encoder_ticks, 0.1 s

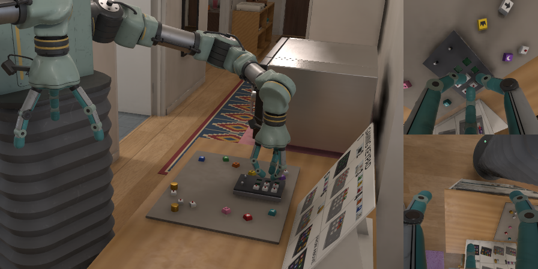R joints 109 39 -89 130 -106 111 146, 354 -144 319, 0 0 -100, 0 100 0, 142, tips 0 -82 147, 71 41 147, -71 41 147. L joints 57 61 -67 88 -136 99 98, 482 431 64, 0 0 -100, -23 97 0, 20, tips 0 19 147, 15 -8 146, -15 -9 146. Torso joints 502. Base. Camera 1136 -648 690, -59 71 -38, 76 65 4
3283,2492,1040,3529,837,3305,3706,142,0,-82,147,71,41,147,-71,41,147,2695,2739,1282,3054,499,3179,3168,20,0,19,147,15,-8,146,-15,-9,146,502,0,0,2048

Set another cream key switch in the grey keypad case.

3283,2491,1040,3530,837,3305,3706,142,0,-82,147,71,41,147,-71,41,147,2697,2780,1291,3015,530,3171,3107,29,0,22,147,19,-11,146,-19,-12,147,502,0,0,2048
